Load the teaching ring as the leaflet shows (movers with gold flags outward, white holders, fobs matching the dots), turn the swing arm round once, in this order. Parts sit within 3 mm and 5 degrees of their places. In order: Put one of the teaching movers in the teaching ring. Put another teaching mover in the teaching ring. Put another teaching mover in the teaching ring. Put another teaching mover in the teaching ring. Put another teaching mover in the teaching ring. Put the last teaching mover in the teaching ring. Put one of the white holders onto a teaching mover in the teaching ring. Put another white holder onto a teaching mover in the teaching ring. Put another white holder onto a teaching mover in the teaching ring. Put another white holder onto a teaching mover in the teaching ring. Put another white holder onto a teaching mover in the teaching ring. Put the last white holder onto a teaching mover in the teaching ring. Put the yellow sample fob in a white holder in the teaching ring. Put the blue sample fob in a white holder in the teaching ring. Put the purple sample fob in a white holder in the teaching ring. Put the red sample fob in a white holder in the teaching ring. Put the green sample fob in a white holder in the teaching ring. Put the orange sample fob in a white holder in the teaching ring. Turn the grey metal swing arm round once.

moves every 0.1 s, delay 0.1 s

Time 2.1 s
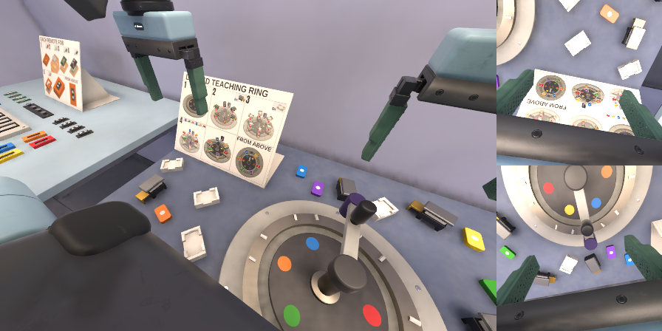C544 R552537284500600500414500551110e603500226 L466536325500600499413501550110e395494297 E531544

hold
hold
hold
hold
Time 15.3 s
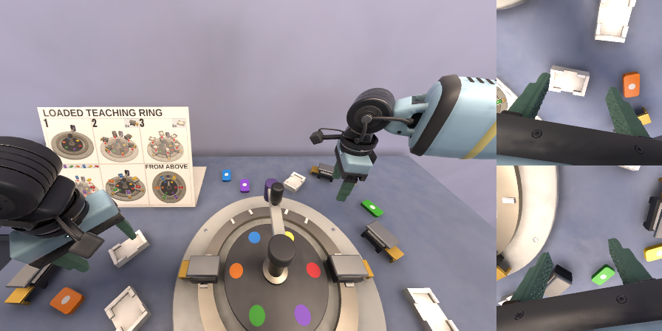C541 R563589332508600497527501596072e611526280 L424589282495600505424500435072e358546240 E500541

R512510554500508497500 L446505493502527502500
R511512550500508497500 L446507492502527501500
R509513544500507497500 L447509491502526501500
R506513533500505498500 L452510490502524501500e501493445
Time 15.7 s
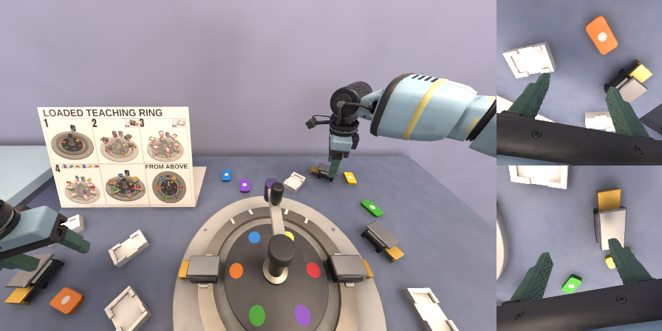C541 R568593354511599495538501592072e595532290 L400592279497599510404500470072e354542210 E500541

R505511522500503498500 L458511490502522500500e504497454
R503506512 L468510492502517500500e505497468
R501502504 L478508495501511501500
L489504498501505501500
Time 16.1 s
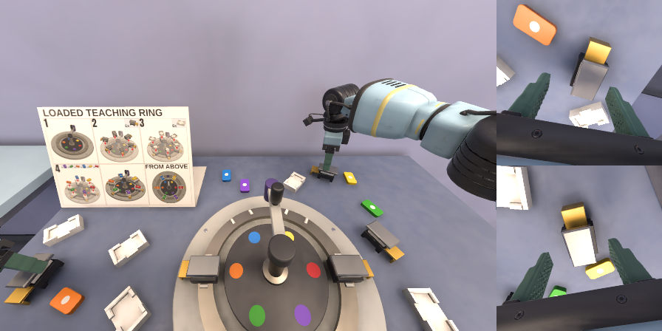C541 R570596362512599493542501591072e588535293 L384596275500599513400500499072e356540195 E500541

hold
L500500500500500500500
hold
R500502500 L500502500
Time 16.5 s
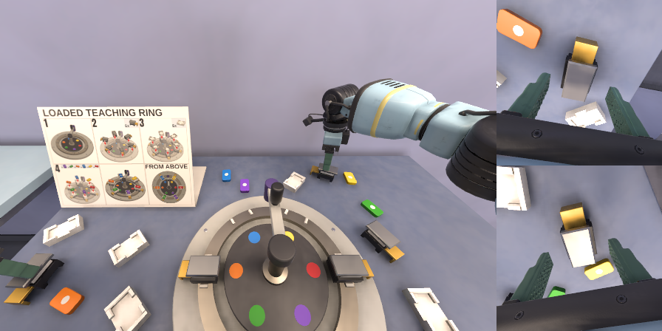C541 R570596362513599494542500591072e588535293 L382597275500599514400500502072e356540194 E500541

R500509500500501500500 L501509500
R500516500 L501517500
R499520500 L500521500
R499520500 L500520500
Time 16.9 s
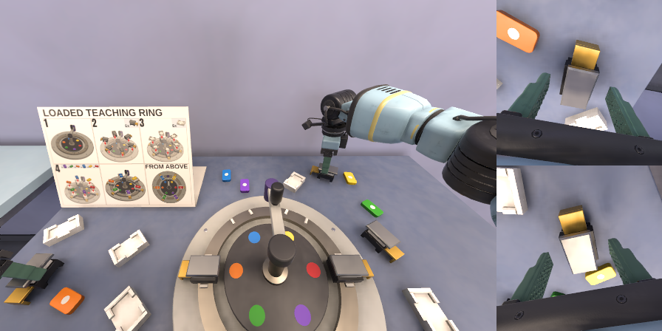C541 R570602362513599494543500590072e588538293 L382603275500599514400500502072e356540195 E500541

R500516500 L500515500
R500511500501500500466e501501499 L500510500500500500466
L500505500
hold
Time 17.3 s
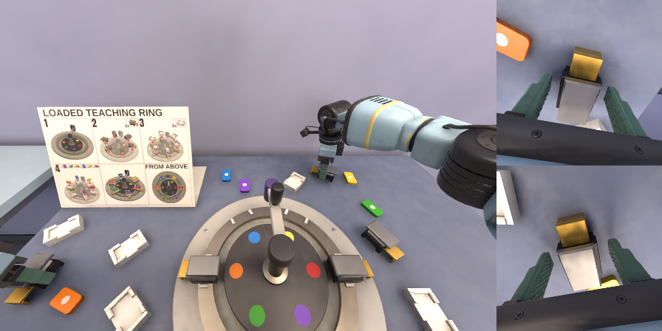C541 R569607362513599495543499590057e588540294 L382608275500599514400500502054e355540196 E500541

hold
hold
hold
R500499499499501500500 L501498500
R498491497499503500500 L503491501500497500500
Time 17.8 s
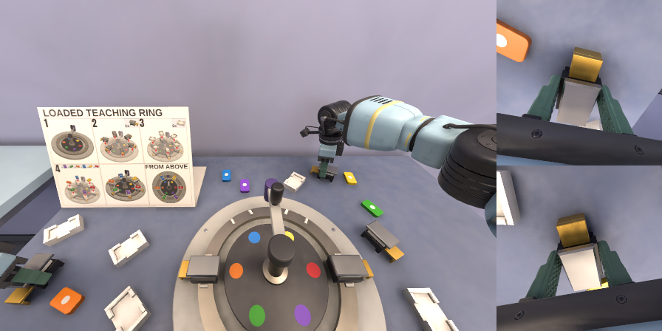C541 R569607362513599494543500590047e588540294 L382608275500599514400500502047e355540196 E500541

R495483493500507500500 L506484502500493500500
R489479484501515500500 L512483504500485500500
R483479476500523500500 L519485507500477500500
R478481470499529500500 L524487509500471500500
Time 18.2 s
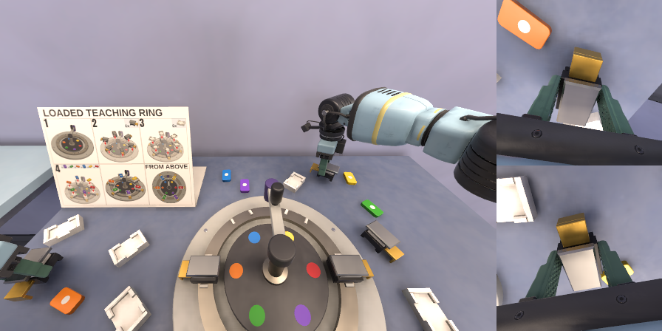C541 R566600357512599493558499582047e590536292 L386602276498599513401500485047e355540198 E500541

R475484467499533500500 L527489509500467500500
R474486465499535500500 L528489509500466500500
R474487465500535500500e511485492 L528490509500466500500
R473490465500535500500e509484492 L528490509500466500500
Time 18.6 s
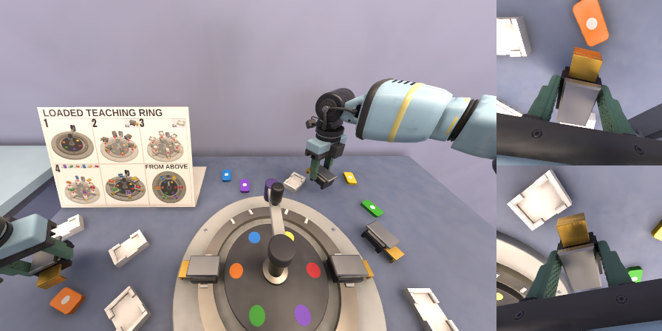C541 R554593341506599488592499538047e598527288 L399596281491599510424500435047e354544217 E500541

R473492465499535501500 L528491509500466500500
R473495465499535501500 L528492509500466500500e508504545
R474498465499535500500 L528492509500466500500e511502544
R475500468499533500500 L528492509501466500500e514500542
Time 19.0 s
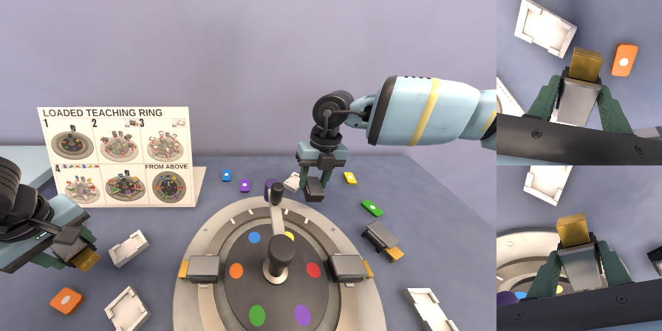C541 R542591326498599487599500486047e602522284 L412593285487599504466499406047e357546237 E500541

R477501472500529500500 L529493509501466500500
R483503479500522500500 L529494509500466500500
R489504485499516501500 L529495508500466500500
R495502493499508501500 L529495509500466500500
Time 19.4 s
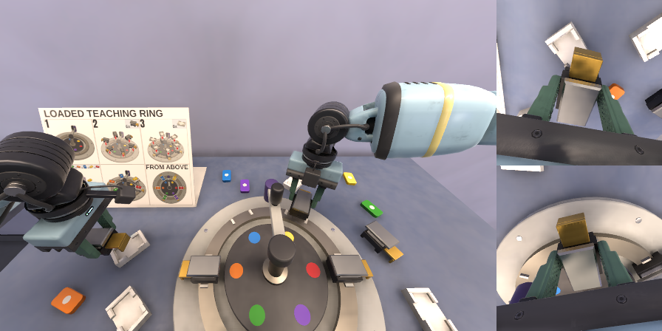C541 R535593316493599488588500453047e602520283 L424591289486599497517500402047e365548254 E500541

R499501498500502500500 L529496509500466500500e519494530
L530496509501466500500e519488527
R500499500 L530496509501465500500e520491525
L530497509500465500500e518495522
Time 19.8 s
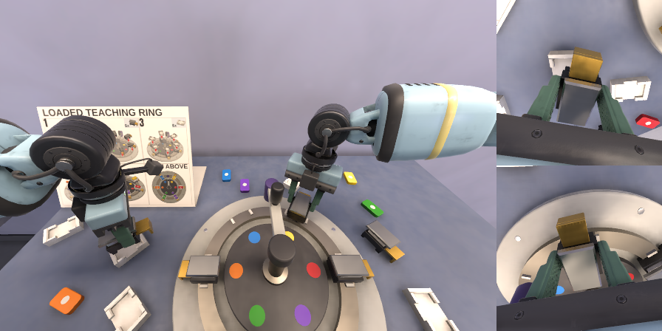C541 R534593315493599488587500451047e602520283 L437589293489599491564500424047e373544267 E500541

L529498508500466500500
L529498509500466500500
L530499509501466500500
L530500509501466500500
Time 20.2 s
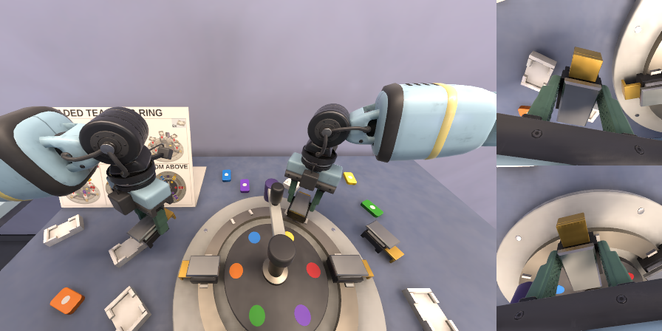C541 R534593315493599488587500451047e602520283 L449588296494599487592500460047e380544273 E500541

L530500510500466500500
L530501510500466499500
L530502510500466499500e517497512
L527502509500468500500
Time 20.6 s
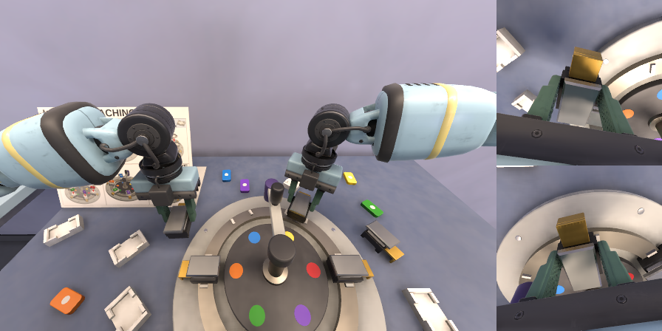C541 R534593315493599488587500451047e602520283 L462589301502599486599500511047e388544281 E500541

L524502508500472500500
L519504506500479500500
L513504504500486500500
L506502502500492500500
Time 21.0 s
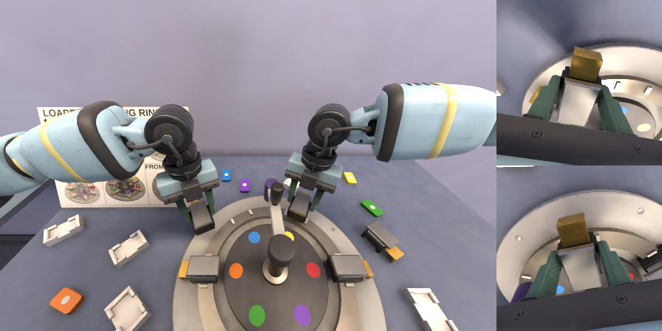C541 R534593315493599488587500451047e602520283 L472591304507599487587500549047e396543285 E500541

hold
L500499500
hold
R500501500
R499509500
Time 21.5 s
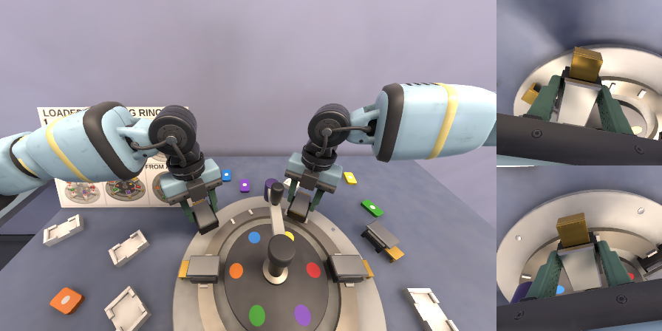C541 R534593315493599488587500451047e602520283 L473591304507599487586500551047e396543286 E500541

R499516499501501499500
R500517499
R500513500
R500509500
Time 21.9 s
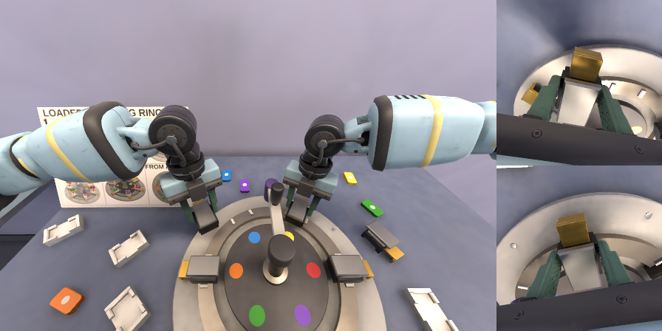C541 R534600315494599489587500450047e602523285 L473591304507599487586500551047e396543285 E500541

R500506500500500500515
hold
hold
hold
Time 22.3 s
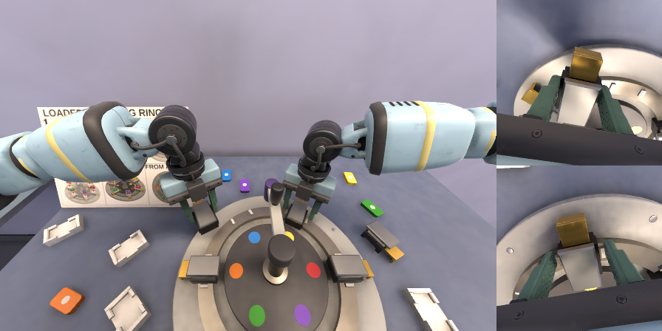C541 R534601315494599489587500450062e602524285 L473591304507599487586500551047e396543286 E500541

R500499500 L501499500
R500491500 L507498503
R502481499500499500500 L515497506
R510474497501495500500e508485490 L524497510
R520473494501490500510 L531498512
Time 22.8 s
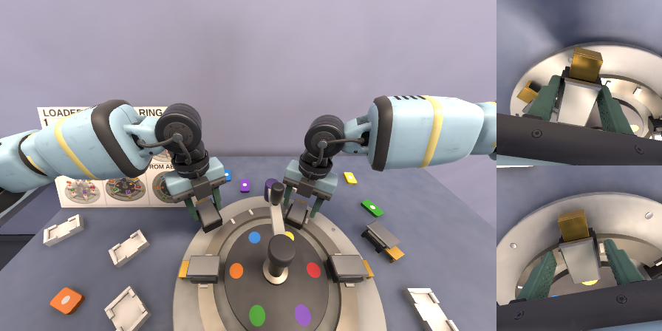C541 R535596315494599489588500452062e604520283 L477590306507599487586500551047e402543289 E500541

R534482490502482499500 L533502512501500500500
R545494486503476499500 L532506512
R550501484504474499500 L525507510
R551503484504473499500e539510466 L517506507
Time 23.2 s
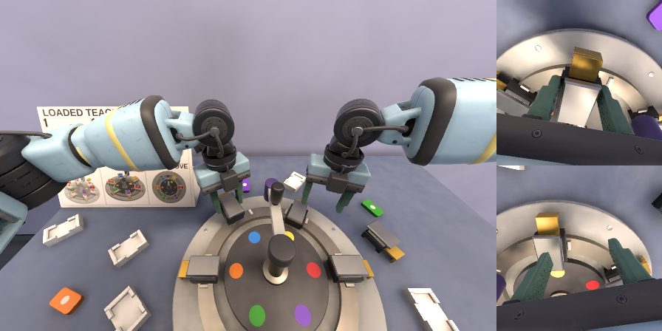C541 R551589310498600492598500479072e618520272 L491591312507599488586500550047e415543293 E500541

R551505484503473499500e537511463 L508503503
R549507484503474500500e535515460 L502501501
R544509486503476500500e531518461
R539511488503479500500e525518464
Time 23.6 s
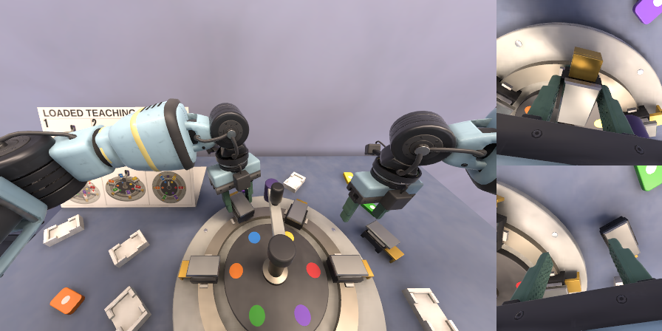C541 R571591304500600497599500515072e631525259 L494593313507599488586500551047e417544294 E500541

R529510491502484500500e518517472
R519508494501489500500e512516481
R510505497500494500500e506511491
L500499500
